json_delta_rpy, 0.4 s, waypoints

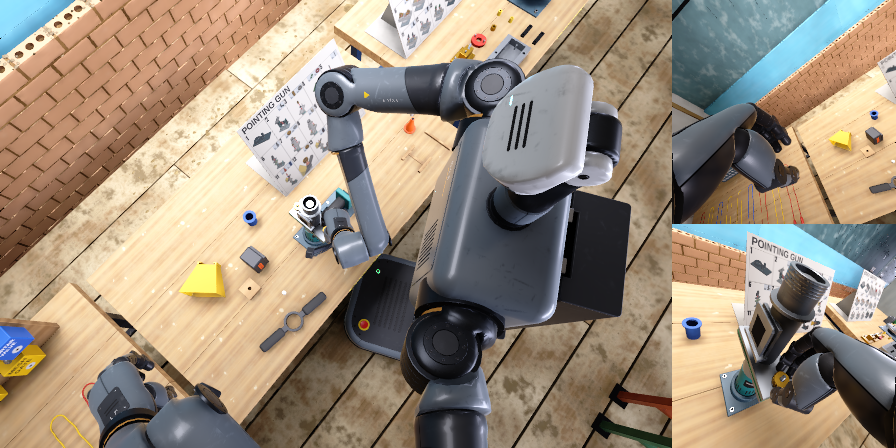R 344 -53 184, 17 5 -98, 33 -95 1, 22, tips 17 28 123, 25 66 125, 6 66 124, -13 40 66. L 470 368 659, 0 0 -100, -94 34 0, 32, tips 17 -23 124, 26 -71 125, 6 -71 124, -13 -40 66. Base. Camera 229 252 1302, 8 -28 -96, -96 -28 0

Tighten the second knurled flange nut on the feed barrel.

{"right": {"position": {"x": 1.1, "y": 0.1, "z": -0.1}, "rotation": {"roll": 0.0, "pitch": 0.0, "yaw": -24.1}, "grip": 0.03, "thumb": {"thumb_x": 0.8, "thumb_y": 6.9, "thumb_z": -2.0}, "index": {"index_x": -0.2, "index_y": -3.7, "index_z": -1.1}, "middle": {"middle_x": 0.0, "middle_y": -4.2, "middle_z": -1.3}, "ring": {"ring_x": 0.0, "ring_y": 0.0, "ring_z": -3.2}}, "left": {"position": {"x": 0.1, "y": 0.2, "z": -0.1}, "rotation": {"roll": 0.1, "pitch": 0.0, "yaw": -0.2}, "thumb": {"thumb_x": 0.1, "thumb_y": 0.5, "thumb_z": 0.0}, "index": {"index_x": -0.1, "index_y": -0.5, "index_z": 0.0}, "middle": {"middle_x": 0.0, "middle_y": 0.1, "middle_z": 0.0}, "ring": {"ring_x": -0.1, "ring_y": 0.0, "ring_z": 0.1}}}
